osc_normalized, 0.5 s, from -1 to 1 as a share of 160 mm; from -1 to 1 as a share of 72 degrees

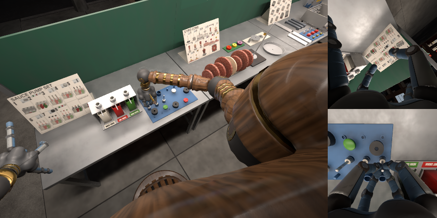R 661 -210 892, 0 0 -100, 68 74 0, 11, tips 0 -15 179, 16 0 179, 0 16 179, -16 0 180. L 570 440 1082, 75 2 -66, -3 100 0, 57, tips 0 39 179, 146 0 158, 0 -38 179, -145 0 158. Base. Camera 96 -31 1773, 45 -25 -86, -48 -88 0

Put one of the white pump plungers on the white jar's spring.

[-0.003, 0.004, 0.000, 0.000, 0.000, 0.000, 1.00, 0.000, 0.043, -0.021, -0.055, 0.000, -0.032, 0.000, -0.056, -0.032, 0.056, 0.000, -0.031, 0.000, 0.000, 0.000, 0.000, 0.000, 0.000, 0.41, 0.000, 0.000, 0.000, 0.000, 0.000, 0.000, 0.000, 0.000, 0.000, 0.000, 0.000, 0.000, 0.000, 0.000, 0.000]
